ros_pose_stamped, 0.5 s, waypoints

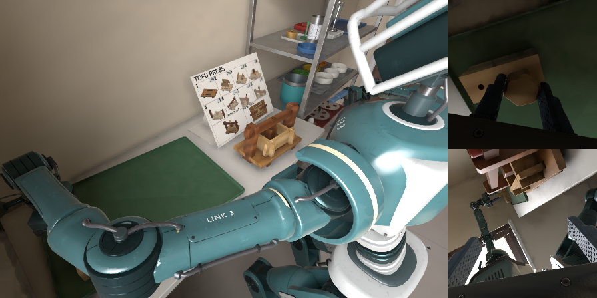R 307 -315 976, 15 94 -32, -20 -29 -94, 110. L 411 620 911, 0 0 -100, 89 -45 0, 41. Base. Camera -54 525 1448, 59 -48 -64, -61 -79 3
right_pose: {position: {x: 0.3069, y: -0.3151, z: 0.9757}, orientation: {x: -0.802, y: 0.125, z: -0.003, w: 0.584}}
right_gripper: {position: 0.1100}
left_pose: {position: {x: 0.4107, y: 0.6200, z: 0.9114}, orientation: {x: 0.853, y: 0.522, z: 0.000, w: 0.002}}
left_gripper: {position: 0.0406}
base: {forward: 0.0000, left: 0.0000, turn_left: 0.000}

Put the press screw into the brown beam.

left_pose: {position: {x: 0.4108, y: 0.6208, z: 0.9526}, orientation: {x: 0.853, y: 0.522, z: 0.000, w: 0.002}}
left_gripper: {position: 0.0358}
base: {forward: -0.0002, left: 0.0001, turn_left: 0.000}
